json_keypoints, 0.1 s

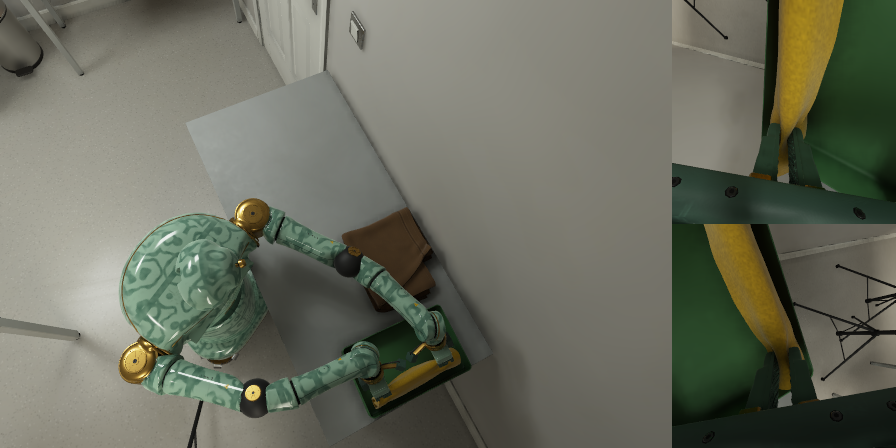R 727 39 891, 54 -14 -83, 65 -55 52, 13. L 837 213 890, 54 -13 -83, -65 56 -51, 11. Base. Camera 505 -29 2224, -12 31 -94, 85 53 6
{"right": {"points": [663.0, 56.1, 991.1, 716.6, 47.8, 882.8, 737.9, 29.7, 899.7]}, "left": {"points": [771.8, 227.7, 989.8, 827.0, 221.3, 882.3, 847.2, 203.7, 898.2]}, "base": [0.0, 0.0, 0.000]}

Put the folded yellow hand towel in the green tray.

{"right": {"points": [662.8, 56.3, 985.8, 716.5, 47.9, 878.0, 733.8, 33.3, 891.0]}, "left": {"points": [772.5, 227.3, 985.0, 826.0, 222.0, 876.8, 844.1, 206.6, 890.0]}, "base": [0.1, 0.0, 0.000]}
